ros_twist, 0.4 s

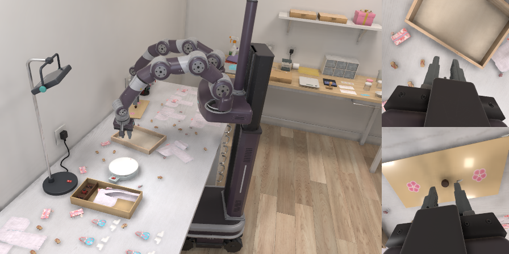R 542 -362 56, -1 0 -100, -12 -99 0, 36. L 517 138 105, -4 -37 -93, -99 10 0, 26. Base. Camera 251 1512 986, -4 -86 -51, -100 1 7

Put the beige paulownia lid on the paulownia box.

right_twist: {linear: {x: 0.006, y: -0.004, z: -0.046}, angular: {x: 0.00, y: 0.00, z: 0.00}}
right_gripper: {position: 0.029}
left_twist: {linear: {x: 0.000, y: 0.000, z: 0.000}, angular: {x: 0.00, y: 0.00, z: 0.00}}
left_gripper: {position: 0.026}
cmd_vel: {linear: {x: 0.000, y: 0.000}, angular: {z: 0.000}}
